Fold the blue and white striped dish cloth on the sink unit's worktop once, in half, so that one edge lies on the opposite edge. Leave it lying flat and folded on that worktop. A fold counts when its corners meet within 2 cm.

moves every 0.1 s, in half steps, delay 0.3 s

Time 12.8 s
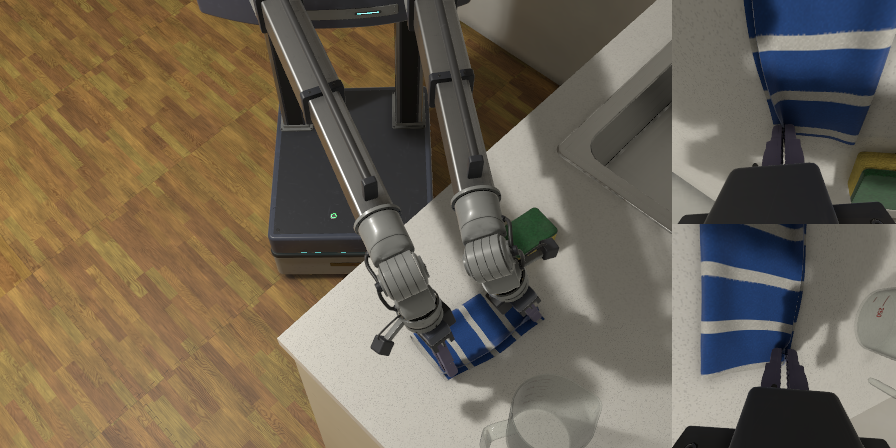C560 R526806355530592474549462422009e498748395 L563806379540592502449520584002e536748402

R499498502 L500498500
R505496495499500498500 L504496493501500498500
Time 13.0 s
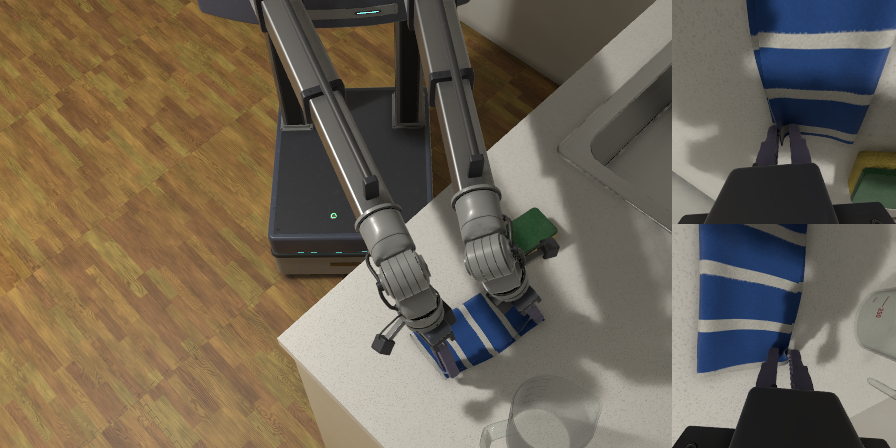C560 R526806355529592474549462422013e498748395 L563806379540592502449520584014e536748402

R510494486497500495500 L510496486
R514494479 L513496481501500498500
R514492479497500495500 L514496479501500498500
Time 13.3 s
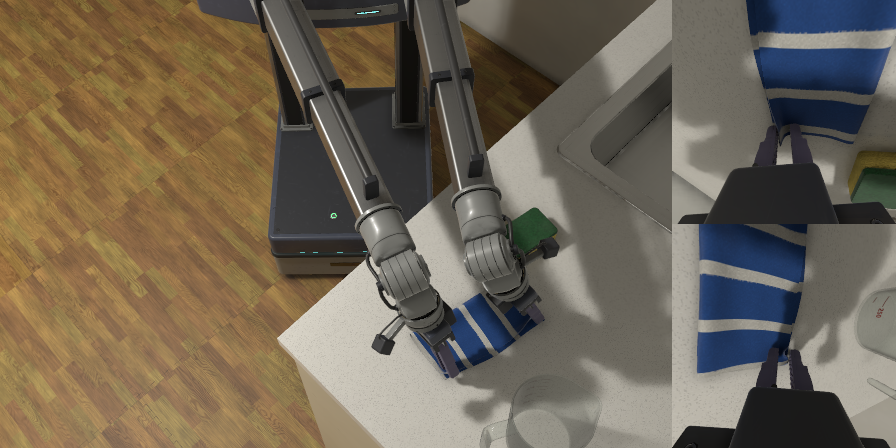C560 R526806355529592474549462422013e499748395 L563806379540592502449520584014e536748402

R513486483492500492500 L511488482501500490500
R509478488487500486513 L509478488501500482512
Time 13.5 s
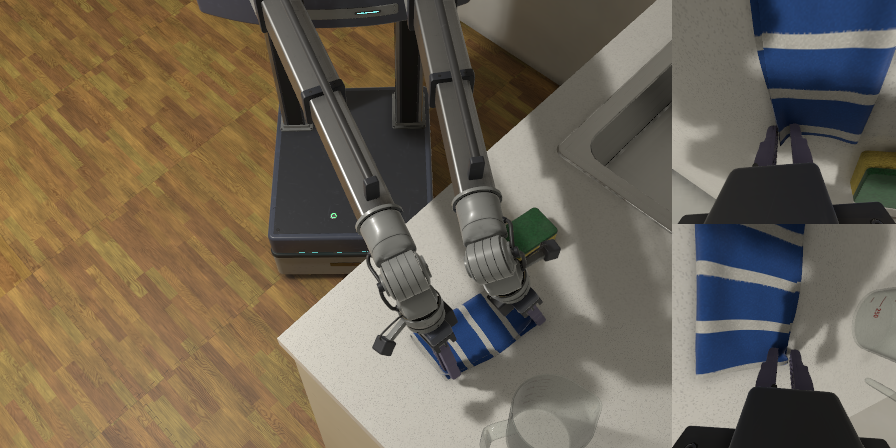C560 R527806354530591473549461422013e499748395 L564806377541591503449520584014e536748401

R504466493481500478500 L504466493501500471500
R503454495476500473527 L503456495501500465526
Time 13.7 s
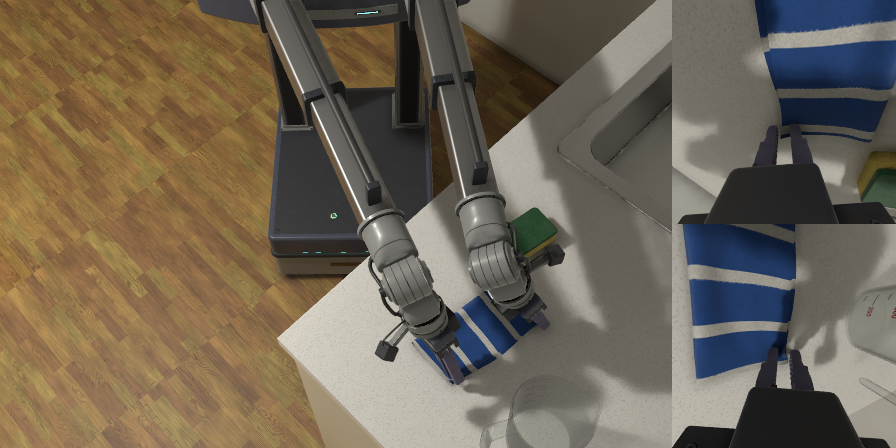C560 R528806352531591473548460422013e499748393 L566806375541591503449520584014e537748399

R501448498475500471500 L501448496502500461500
R500448500476500473500 L501448498501500463500
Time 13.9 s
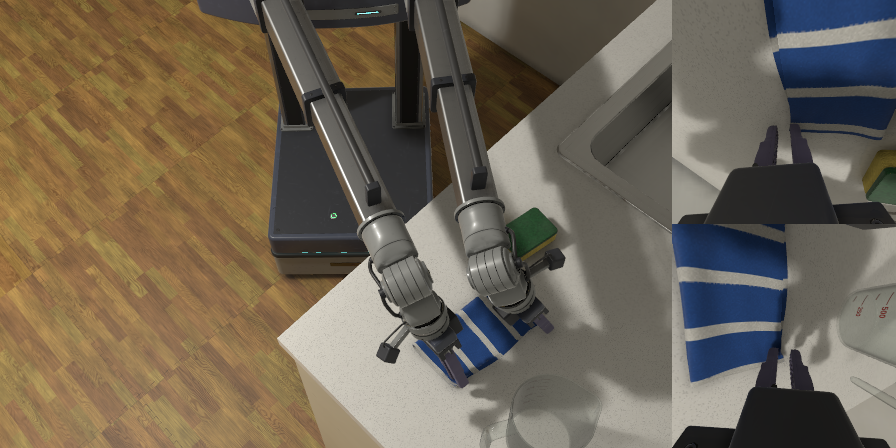C560 R529803350536588468546453425013e497748394 L567804373548588503451524584014e534748396

R498464499484500481500 L500462500500500475500
R500480500
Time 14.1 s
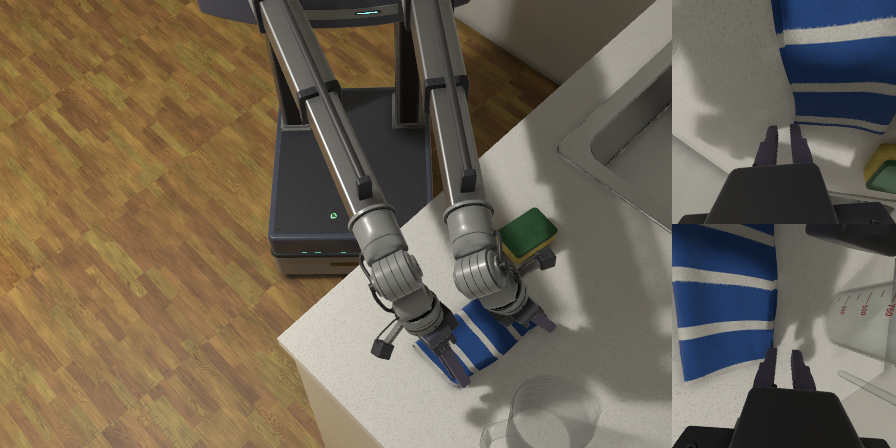C560 R530800349542583463543446428021e495748396 L567801373555583504453527584015e531748396

hold
hold
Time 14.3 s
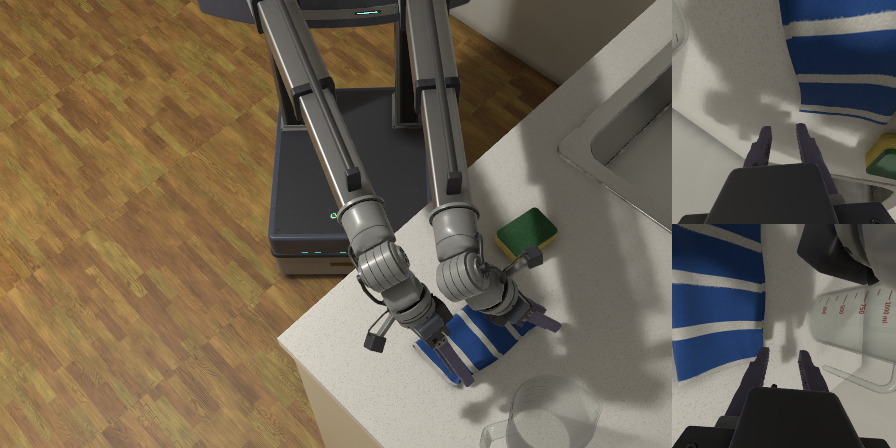C560 R530795349551574455536435433040e490748401 L567795372567574504457534584038e524748395

hold
hold
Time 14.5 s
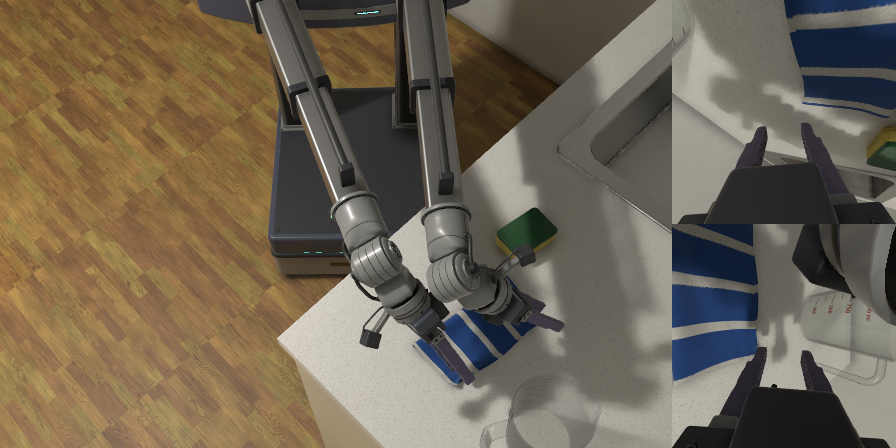C560 R530794349552572454535433434040e489748401 L567794372569573504458535584040e524748395

hold
R499494504 L499494502
R499482504e501484502 L499482502e500484500
R499464502e501468502 L499464504e500468500
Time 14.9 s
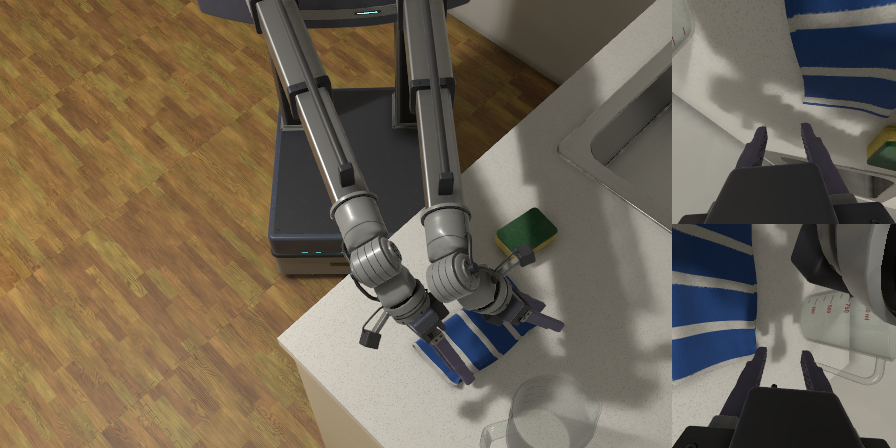C560 R530794349552572454535433434040e489748401 L567794372569573504458535584040e524748395

R499446502e499454502 L499446504e498454499
R499434502e497450505 L499434504e494450498
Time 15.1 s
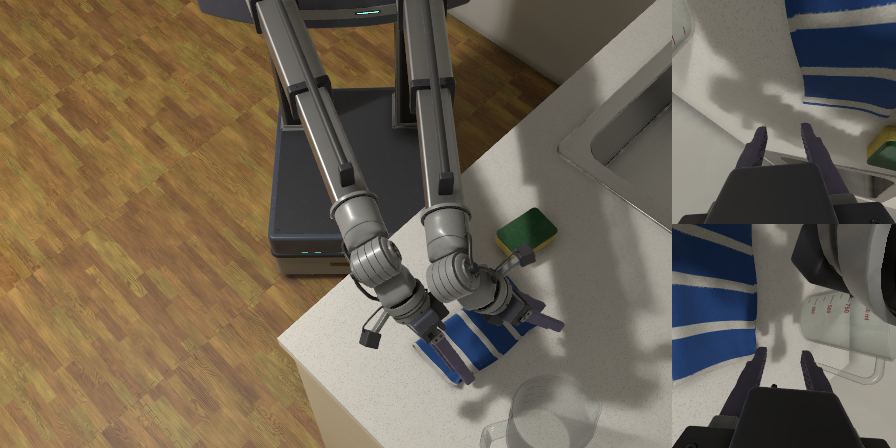C560 R530793349552572454535433434040e489748402 L567793372569573504458535584040e524748395

R499432502e496450507 L499434502e495450497
R498436501e497450503 L499436502e497450497
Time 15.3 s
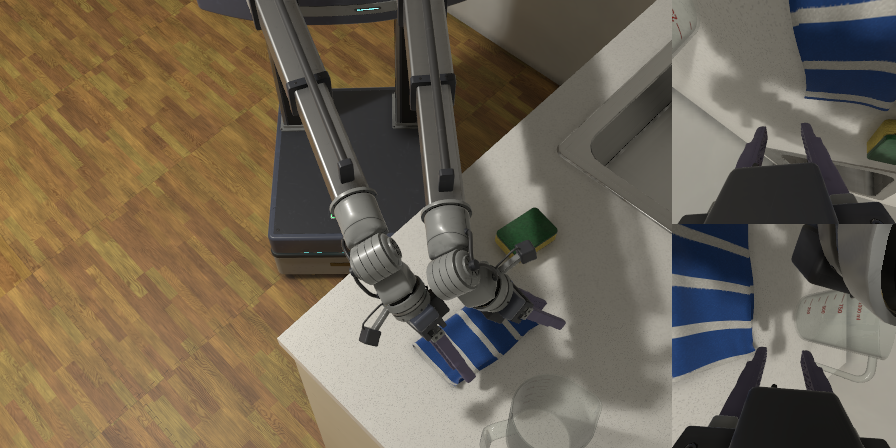C560 R530790349552572454535433434040e489746402 L567790373569573504458535584040e524746395

R499440502e499450502 L499440502e499450498
R499442502e499450502 L499442502e499450498
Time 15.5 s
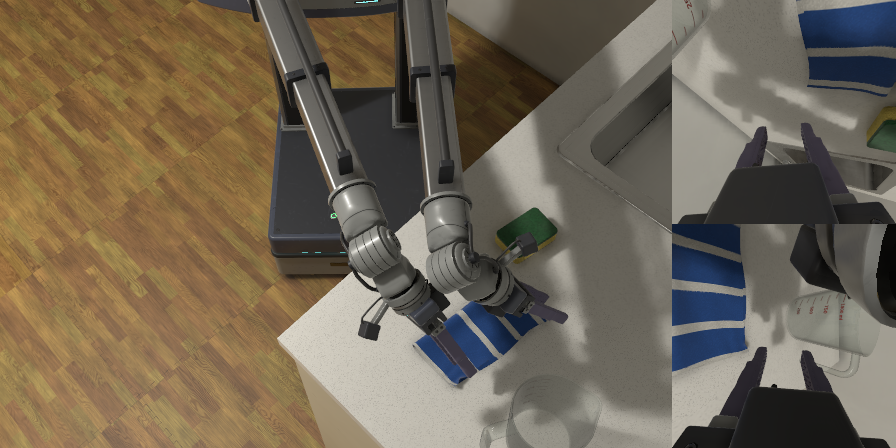C560 R530783349553571454534432435040e489738402 L567783373570572504459535584040e523738395

R499450502e504450499 L498450501e504450499
R499464502e505462497 L499464502e505462497
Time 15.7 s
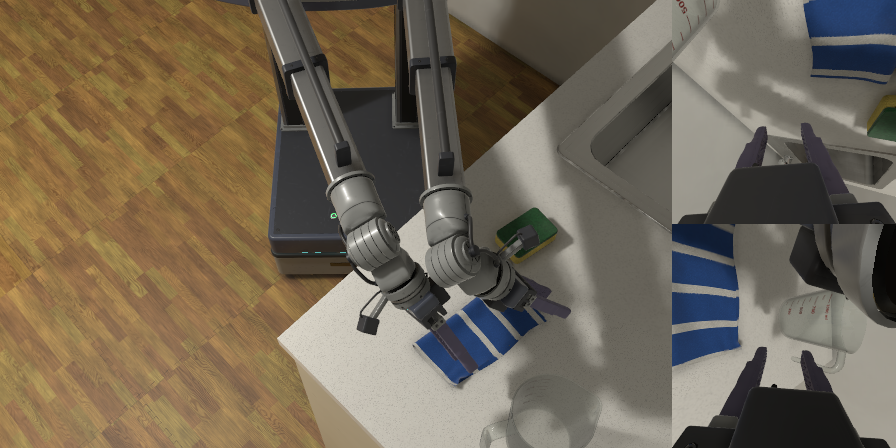C560 R530778349553571454534432435040e489733402 L568778373570571504459535584040e523733395

hold
hold
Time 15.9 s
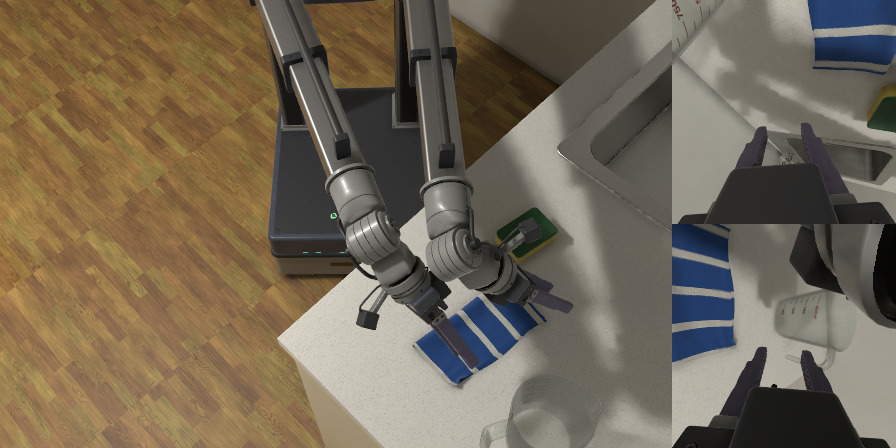C560 R530773349553571454534432435040e489728402 L567773373569572504459535584040e523728395

hold
hold
